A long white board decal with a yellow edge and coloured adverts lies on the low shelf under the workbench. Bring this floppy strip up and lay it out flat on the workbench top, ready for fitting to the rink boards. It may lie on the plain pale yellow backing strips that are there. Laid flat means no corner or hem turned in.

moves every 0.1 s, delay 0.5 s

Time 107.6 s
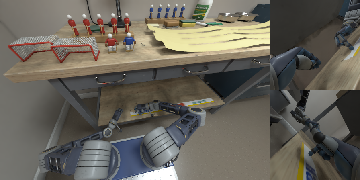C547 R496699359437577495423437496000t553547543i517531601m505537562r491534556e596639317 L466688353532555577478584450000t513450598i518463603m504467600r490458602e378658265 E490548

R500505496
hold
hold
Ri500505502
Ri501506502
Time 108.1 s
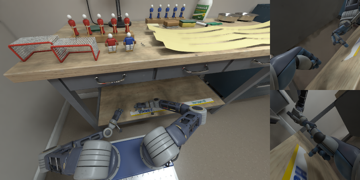C548 R497694357437577495423437496000t553547543i516530600m505537562r491534556e597635315 L467685351533555577478584450000t513450598i518463603m504467600r490458602e378656263 E490548

Ri500506502
Ri500507502
Ri500507501
Ri500507501
Ri500507501
Ri500508501
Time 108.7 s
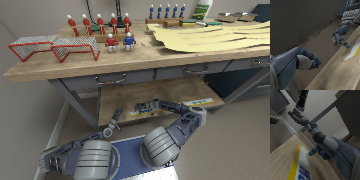C547 R496696360437577495423437495000t553547543i517534602m505537562r491534556e596637317 L466688353532555577478584450000t513450598i518463603m504467600r490458602e378658265 E490548

Ri501509501
Ri501510502
Ri501508502
Ri500505501
hold
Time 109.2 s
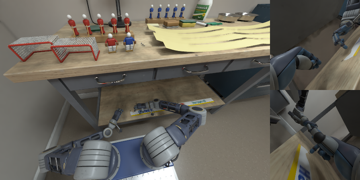C547 R496696360437577495423437495000t553547543i517544603m505537562r491534556e596637317 L466688353532555577478584450000t513450598i518463603m504467600r490458602e378658265 E490548

R499502498500500499500
R497504495501500498500
R495507492501499498500
R494509491501498497500
R494508492501499497500
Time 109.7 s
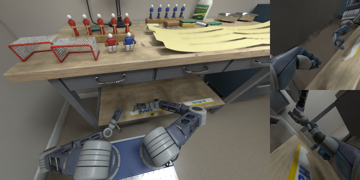C547 R496696360437577495423437495000t553547543i518556606m505537562r491534556e596637317 L466688353532555577478584450000t513450598i518463603m504467600r490458602e378658265 E490548

R496505494501499498500
R498502497
hold
hold
hold
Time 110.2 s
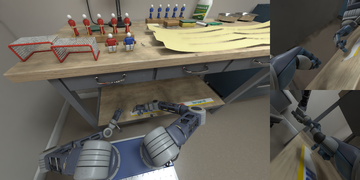C547 R494700357440580495420440493000t553547543i518556605m505537562r491534556e595637318 L466688353532555577478584450000t513450598i518463603m504467600r490458602e378658265 E490548

R500500499
R500501499
R500502500
hold
R500501500
R500501499
R500501499
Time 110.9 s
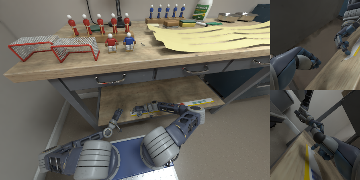C547 R494702355441581495420441493000t553547543i518556605m505537562r491534556e595638319 L466688353532555577478584450000t513450598i518463603m504467600r490458602e378658265 E490548

hold
hold
R502501488i501499500
R504500476i501498500
R505500472500500499500
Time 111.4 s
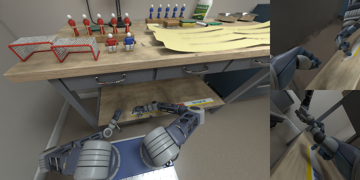C547 R494702355441581495420441493000t553547543i517557605m505537562r491534556e595638319 L466688353532555577478584450000t513450598i518463603m504467600r490458602e378658265 E490548

R504500476
R502500486i499498499
Ri499497499
R500499500i499497499
Ri499496499
hold
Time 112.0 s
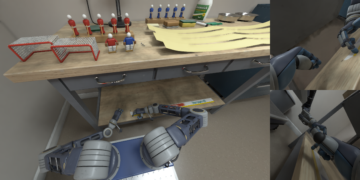C547 R495702347441581495419441493000t553547543i518557606m505537562r491534556e599637313 L466688353532555577478584450000t513450598i518463603m504467600r490458602e378658265 E490548

Ri500497499
Ri501497500
Ri502498500
R500497500500498500500i502499501
R499493500500496500500i502500501
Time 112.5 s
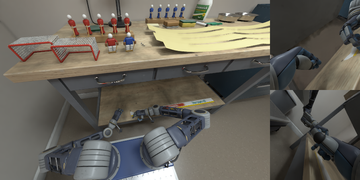C547 R495702345442581495419441493000t553547543i517556605m505537562r491534556e599637312 L466688353533555577478584450000t513450598i518463603m504467600r490458602e378658265 E490548

R497490502501493500500i501502501
R495488504501489499500i499502500
R492491507500486499500
R489496510500483499500
R486499514501482499500
R483499517501481499500
R483499517501481499500
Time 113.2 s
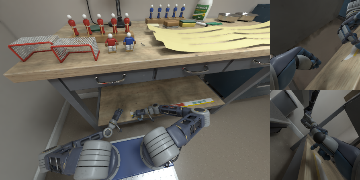C547 R495699345442581491420441486000t553547543i519556606m505537562r491534556e597633318 L466688353532555577478584450000t513450598i518463603m504467600r490458602e378658265 E490548

R485500516501482498500
R489500511501484498500
R494501506500486499500
R498505502500489499500
R499508501501492499500
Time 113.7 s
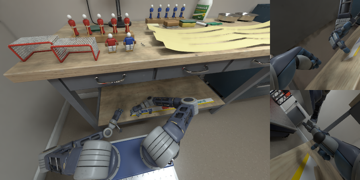C547 R488698352450582473428443461000t553547543i518557606m505537562r491534556e581631338 L466688353532555577478584450000t513450598i518463603m504467600r490458602e378658265 E490548

R499507500501495500500
R500503499500498500500
hold
hold
R500499500
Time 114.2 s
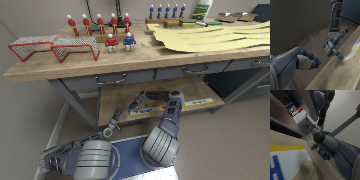C547 R484700356460584462439445443000t553547543i518557606m505537562r491534556e568631347 L466688353532555577478584450000t513450598i518463603m504467600r490458602e378658264 E490548

R500501500
R501504500
R501506499
R501506499
R501509498i499497499
R501510497i499495498
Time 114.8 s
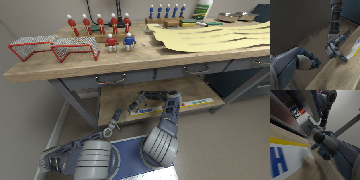C547 R484701356462584461441445441000t553547543i518557606m505537562r491534556e567632348 L466688353532555577478584450000t513450598i518463603m504467600r490458602e378658265 E490548

R501510497i499491498
Ri500488498
R500508496
R501509496
hold
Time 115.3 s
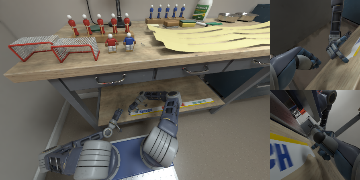C548 R486701354461583461441444441000t553547543i517561605m505537562r491534556e567632345 L467685351533555577478584450000t513450598i518463603m504467600r490458602e378656263 E490548

R501510496
R502510496
R502510495
hold
R501509495
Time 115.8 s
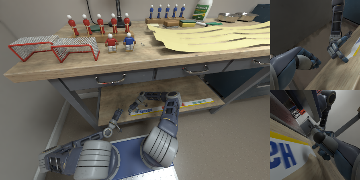C548 R486701354460582460441443442000t553547543i516562605m505537562r491534556e567632345 L467686351533555577478584450000t513450598i518463603m504467600r490458602e378656263 E490548

hold
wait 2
R502510495
hold
R502510495
R503510495
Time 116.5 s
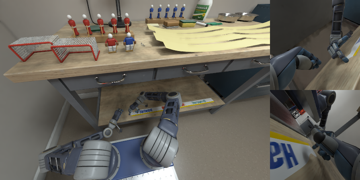C548 R486701354460582460441443442000t553547543i516563606m505537562r491534556e568632344 L467685351533555577478584450000t513450598i518463603m504467600r490458602e378656263 E490548

R503511494
R503510494
R503510495
R503510495
R503510495
R503510495
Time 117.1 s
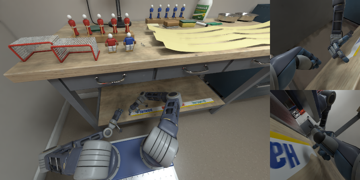C548 R487701354459582460441443442000t553547543i515565606m505537562r491534556e568632344 L467685351533555577478584450000t513450598i518463603m504467600r490458602e378656263 E490548

R503510495
R504510495
hold
R503509495
hold
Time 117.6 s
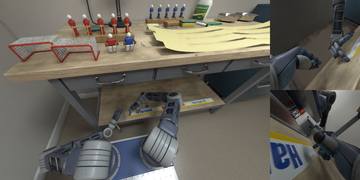C548 R488702353459582460441443443000t553547543i515567606m505537562r491534556e569632344 L467685351533555577478584450000t513450598i518463603m504467600r490458602e378656263 E490548

hold
R502509496
hold
R503508496
R503507496
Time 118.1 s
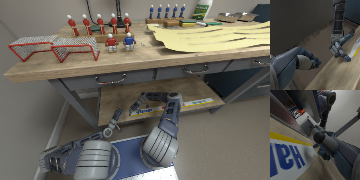C548 R488702353459582460441443443000t553547543i515568606m505537562r491534556e569632343 L467685351533555577478584450000t513450598i518463603m504467600r490458602e378656263 E490548

R503507497
R503507498
hold
R503507498
R504507498
R504507499
hold
Ri502481498
Ri502483498
R503506498i501484499
